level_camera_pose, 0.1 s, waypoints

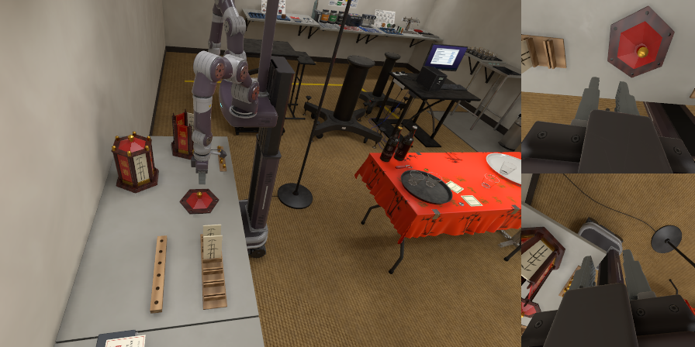R -207 770 1834, 0 100 0, 57 0 82, 40. L -149 878 989, 0 100 0, -10 0 100, 26. Base. Camera 1105, 8 63 77, 99 -13 0
R448693708500600500557500582040 L463719497500600500490500600026 B500500500

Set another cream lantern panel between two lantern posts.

L473723469500600500490500599026 B500501500
